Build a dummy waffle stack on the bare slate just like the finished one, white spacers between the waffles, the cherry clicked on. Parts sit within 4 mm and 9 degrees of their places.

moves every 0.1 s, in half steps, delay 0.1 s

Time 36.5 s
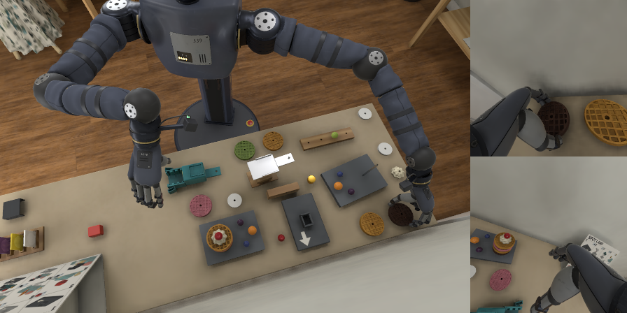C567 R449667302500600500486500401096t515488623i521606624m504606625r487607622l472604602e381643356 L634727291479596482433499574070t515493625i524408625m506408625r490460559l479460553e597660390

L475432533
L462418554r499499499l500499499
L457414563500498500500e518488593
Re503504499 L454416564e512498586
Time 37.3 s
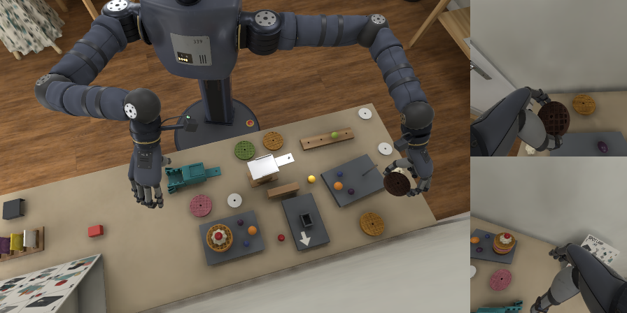C567 R449667302500600500486500401096t515488623i521606624m504606625r487607622l472604602e381643356 L619697312480596481432500573070t515493625i524408625m506408625r490457556l478458551e602656419

L452470565
L464500550501500503500
L479522526
L491528507
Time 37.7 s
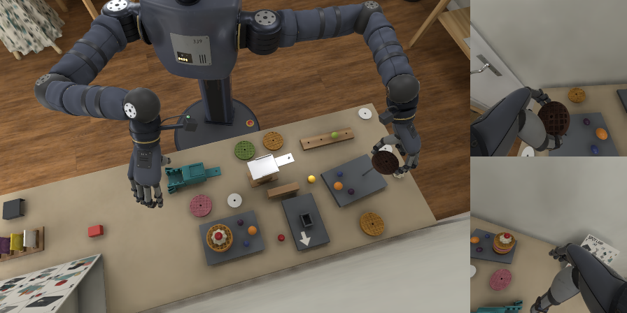C567 R449666302500600500486500401096t515488623i521606624m504606625r487607622l472604602e381643356 L609690325480596481431500572070t515493625i524408625m506408625r490457556l478458551e601657433

L496518499
hold
hold
hold
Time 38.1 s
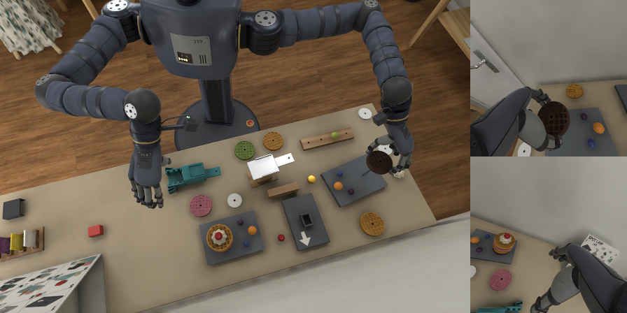C567 R449667302500600500486500401096t515488623i521606624m504606625r487607622l472604602e381643356 L608694326480596481431499572070t515493625i524408625m506408625r490457556l478458551e601656434

hold
L501504498
L501508496
L501510496e499506497
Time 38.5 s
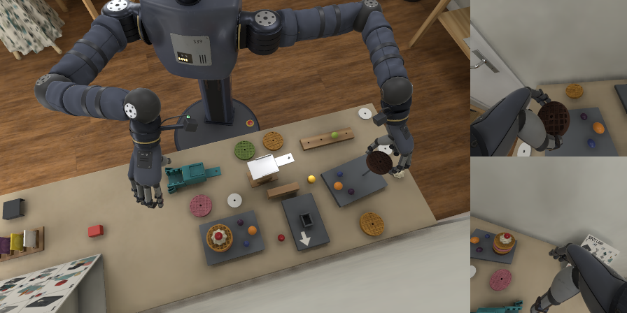C567 R449667302500600500486500401096t515488623i521606624m504606625r487607622l472604602e381643356 L608694326479596481431499572070t515493625i524408625m506408625r490457556l478458551e601656434

L501508498e500508500
L500510500
L500508500
L498506499
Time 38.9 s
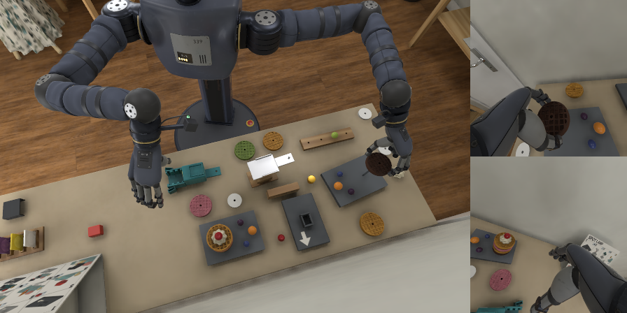C567 R449667302500600500486500401096t515488623i521606624m504606625r487607622l472604602e381643356 L608697325479596481431499572070t515493625i524408625m506408625r490457556l478458551e601657433

hold
L500500500
hold
L500502500i498507501m501508499
L501516503
L501534503
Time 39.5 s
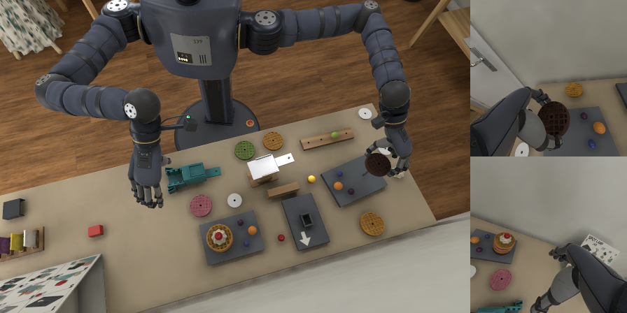C567 R449667302500600500486500401096t515488623i521606624m504606625r487607622l472604602e381643356 L608697325479596481431499572070t515493625i524408625m506409625r490457556l478458551e601657433

L502550501
L502560501
L503562499
L503562497
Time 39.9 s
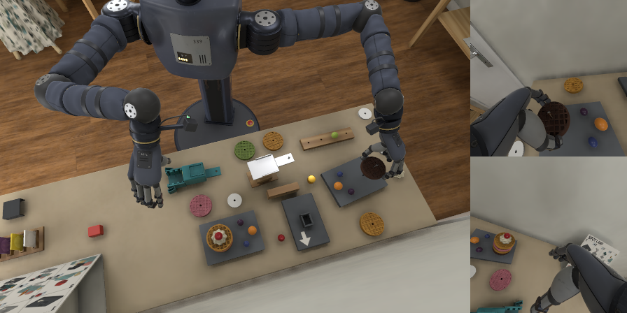C567 R449667302500600500486500401096t515488623i521606624m504606625r487607622l472604602e381643356 L609707325479596481431499572070t515494624i523408626m507409625r490457556l478458551e601657433

L501558498
Re500498500 L501552498e501506492
L500540500
L498526499t500488500i500504500m500504500
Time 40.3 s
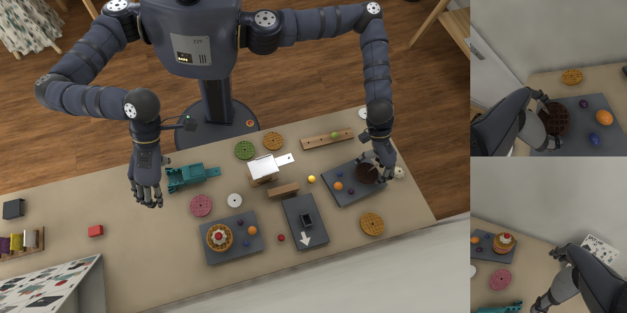C567 R449666302500600500486500401096t515488623i521606624m504606625r487607622l472604602e381643356 L609719325479596481431499572070t515494624i523409626m507410625r490457556l478458551e601657431

Lt500496500i500501500m500501500
Lt500501500i500499500m500499500
L500502500t500502500i500498500m500498500
Lt500503500i500497500m500497500
